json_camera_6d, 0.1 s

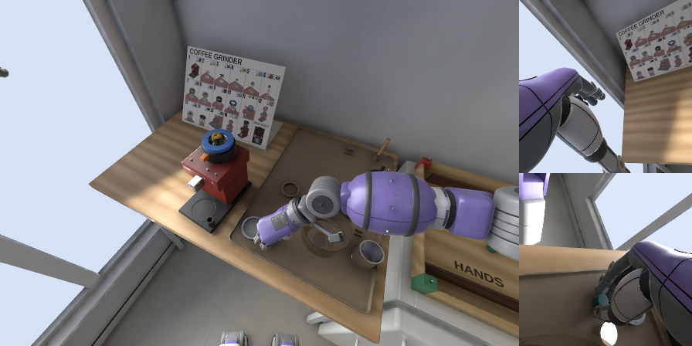R 34 188 565, -4 52 85, -95 25 -20, 13, tips 15 32 125, 24 60 126, 6 60 126, -10 40 66. L -441 -123 307, 0 55 83, -3 83 -55, 96, tips 15 12 123, 21 -106 124, 4 -106 125, -13 -107 122. Base. Head 1 51. Camera 580, 0 -63 -78
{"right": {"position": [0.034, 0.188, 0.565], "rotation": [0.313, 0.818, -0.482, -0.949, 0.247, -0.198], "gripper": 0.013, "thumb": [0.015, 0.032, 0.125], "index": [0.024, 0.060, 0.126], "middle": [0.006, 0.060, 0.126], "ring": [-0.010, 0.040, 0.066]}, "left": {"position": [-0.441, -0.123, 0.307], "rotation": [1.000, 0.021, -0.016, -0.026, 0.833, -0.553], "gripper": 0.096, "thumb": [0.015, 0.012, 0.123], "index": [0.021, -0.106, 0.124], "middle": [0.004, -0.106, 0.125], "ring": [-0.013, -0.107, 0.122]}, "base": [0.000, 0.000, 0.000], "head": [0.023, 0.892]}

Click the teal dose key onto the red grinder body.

{"right": {"position": [0.034, 0.187, 0.564], "rotation": [0.313, 0.818, -0.482, -0.949, 0.247, -0.198], "gripper": 0.000, "thumb": [0.016, 0.041, 0.123], "index": [0.023, 0.058, 0.125], "middle": [0.006, 0.056, 0.124], "ring": [-0.010, 0.040, 0.063]}, "left": {"position": [-0.441, -0.123, 0.307], "rotation": [1.000, 0.021, -0.016, -0.026, 0.833, -0.553], "gripper": 0.096, "thumb": [0.015, 0.012, 0.123], "index": [0.021, -0.106, 0.124], "middle": [0.004, -0.106, 0.125], "ring": [-0.013, -0.107, 0.122]}, "base": [0.000, 0.000, 0.000], "head": [0.023, 0.892]}
